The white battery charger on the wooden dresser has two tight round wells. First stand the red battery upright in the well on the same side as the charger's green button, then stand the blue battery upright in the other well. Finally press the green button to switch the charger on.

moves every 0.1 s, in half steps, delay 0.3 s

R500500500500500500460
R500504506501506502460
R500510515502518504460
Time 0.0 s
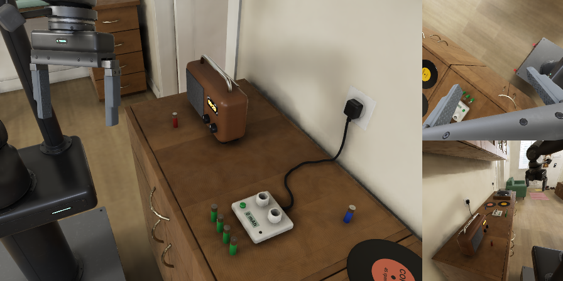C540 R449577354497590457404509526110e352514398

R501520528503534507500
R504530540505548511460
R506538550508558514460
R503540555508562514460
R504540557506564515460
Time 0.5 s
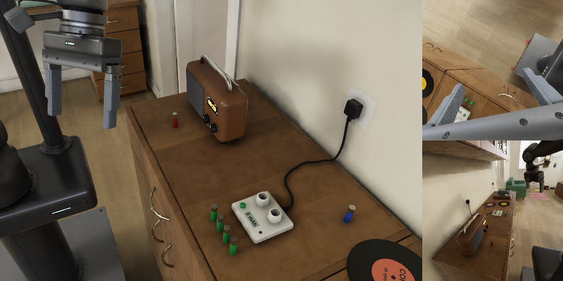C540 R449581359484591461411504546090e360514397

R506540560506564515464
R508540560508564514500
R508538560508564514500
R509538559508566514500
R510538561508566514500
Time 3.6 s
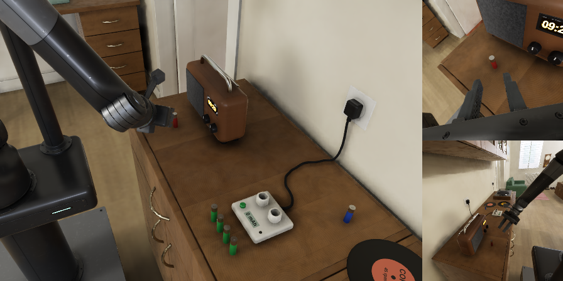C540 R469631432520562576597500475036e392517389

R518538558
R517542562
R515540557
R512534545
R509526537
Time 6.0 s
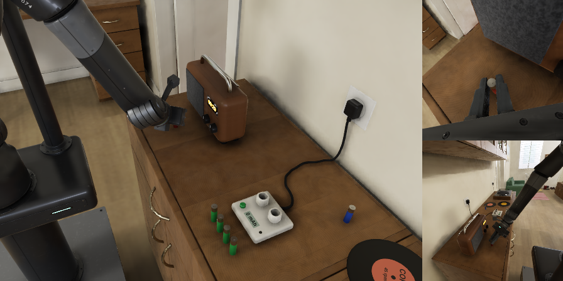C540 R474646453520562576597500475013e411524393

R538448452502514499500
R547448441500524500500
R553456435500532500500
R554464432500534500500
R557472429500536500500
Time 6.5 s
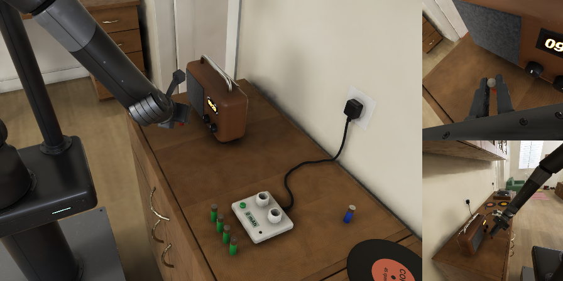C540 R482635443527561574594500466013e404521391

R558480426500536500500
R558486426499536498500
R557490424499536498500
R559496423500538500500
R558498421500538500500e514504498
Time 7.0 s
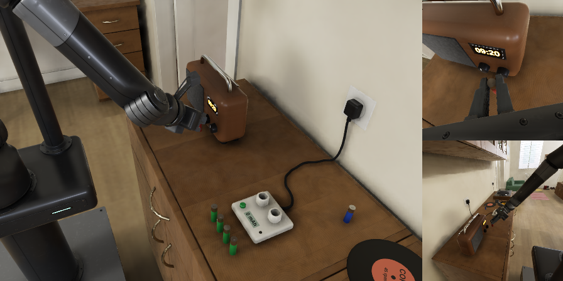C540 R497629424548561562579500439013e399519388

R557500424500536500500
R557500424499536498500
R558500421499538498500
R556500422500538500500
R554502421500536500500
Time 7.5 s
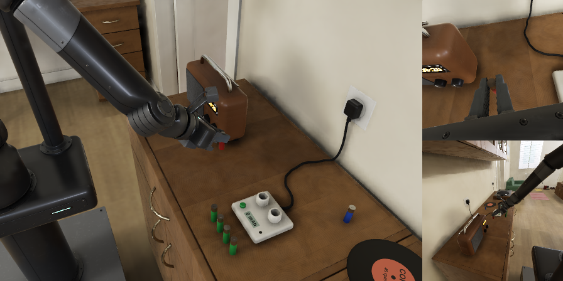C540 R512629404566561544555500417013e403521387

R555504423500534500500
R552506426499532498500
R545510436500520500500
R537510448
R530510462
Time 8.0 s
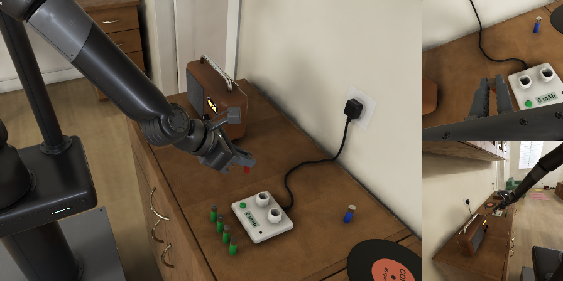C540 R526630385576561522527501404013e410524384

R519508477
R508504488
R502500495
hold
hold
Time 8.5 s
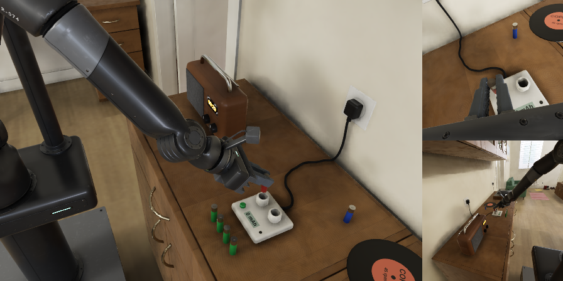C540 R533632376577561519524501403013e415527381

hold
R500500500
R499504498
R498508496
R497510497
R497510497
R499512498
R500512500
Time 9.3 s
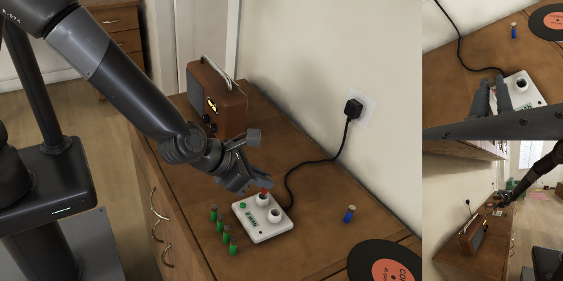C540 R533633375577561519524501403013e416528380

R501510502
R500510500
R500512500
R500512500
R501510502
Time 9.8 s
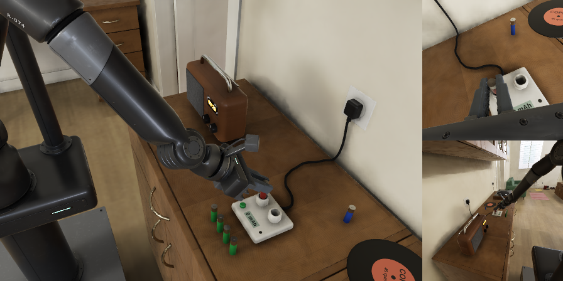C540 R532636375577561519524501403013e418529380

R500510500
R500512500
R500512500
R500510500
R500506500
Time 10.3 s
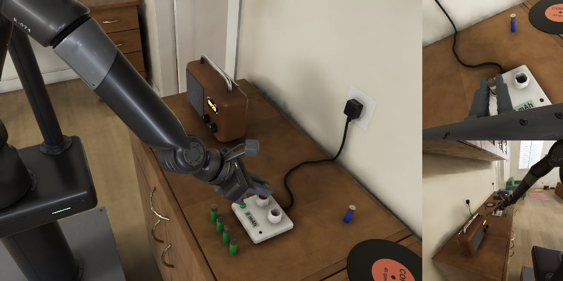C540 R532639375577561519524501403013e420530380

R500500500
hold
hold
hold
hold
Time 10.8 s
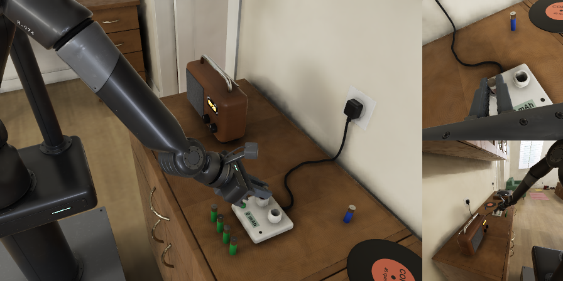C540 R532640375577561519524501403013e421530380

hold
R500500500500500500515
R500500500498500501514
hold
hold
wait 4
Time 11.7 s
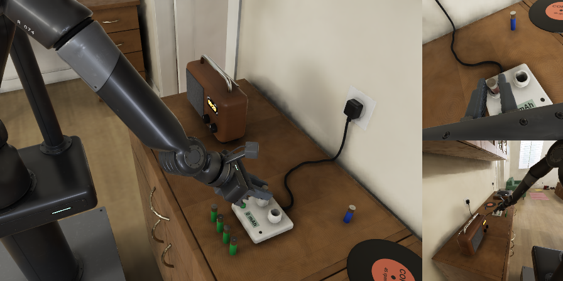C540 R532640375577562519524500403027e421530380

R488486496
R479472491500500500509
R488454481501500497500
R513448473502498495500
R551460466502496495500
R581484466502496495500
R596500466502496495500
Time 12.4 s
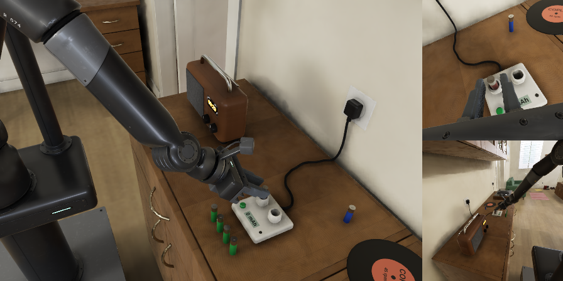C540 R530634372577561519524500403027e415527379

R594498470501496493500
R582498472501496493500
R567498479
R548500484500498496500
R532500493
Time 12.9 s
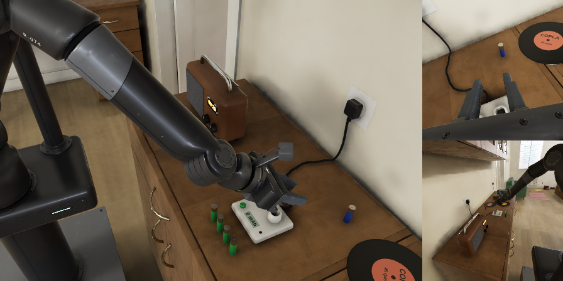C540 R551630364579556523528500404036e428537372

R516498496
hold
hold
hold
R512510504
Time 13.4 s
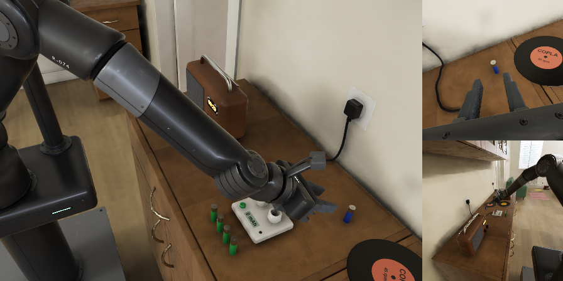C540 R560630361580555524529500404036e433542370

R525520507
R542536513
R552542515e547546504
R557544517e549550508
R552538515e544548506
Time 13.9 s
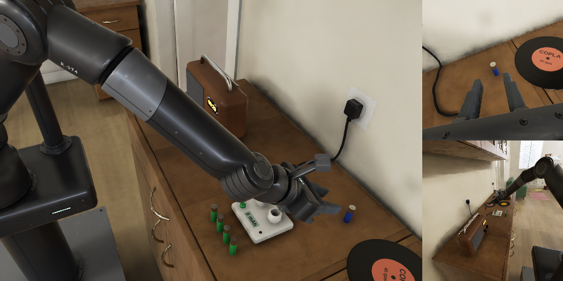C540 R565634362580554524529500404036e437546370

R543532510e536542502
R535526511
R525516509
R518512506
hold
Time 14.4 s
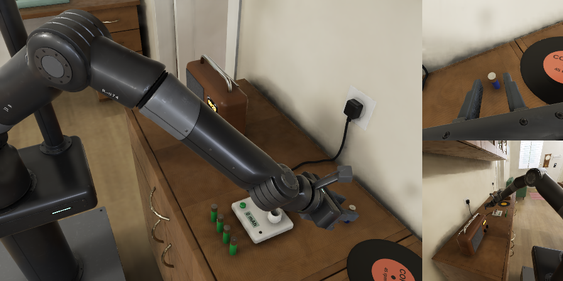C540 R577643366580555524529500404036e446556371

hold
hold
hold
R501498497
R503500497500500500464
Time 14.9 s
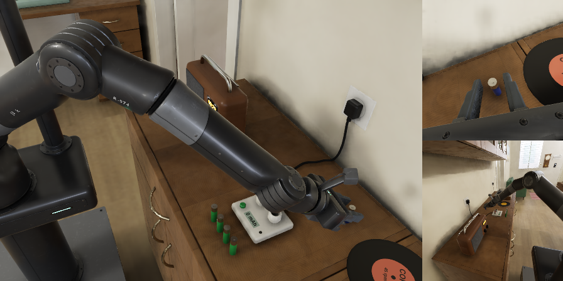C540 R580645367580554524529500404036e449560372

hold
hold
hold
hold
hold
hold
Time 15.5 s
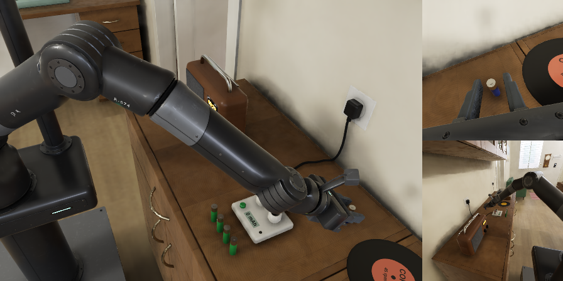C540 R580645366580554524529500404033e449560372

hold
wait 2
R491482499
R478462498
R457436496500506500500
R438430496500512500500
